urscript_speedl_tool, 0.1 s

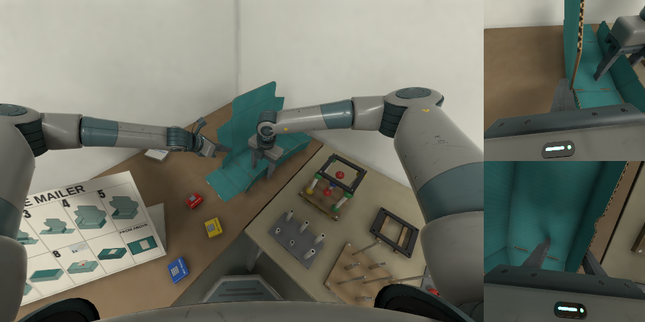R 87 614 457, 0 100 1, 76 1 -65, 70. L -58 563 538, 62 65 44, 67 -15 -73, 0. Base. Head -2 50. Camera 628, 0 77 64, 100 0 0

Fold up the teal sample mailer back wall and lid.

speedl(in_tool([-0.003, 0.005, -0.019, 0.00, 0.00, 0.00]), a=5) # right
rq_move(114) # right
speedl(in_tool([0.004, -0.008, 0.004, 0.07, 0.06, 0.65]), a=5) # left
rq_move(255) # left
set_base([0.000, 0.000, 0.00])
set_head([0.00, 0.00])
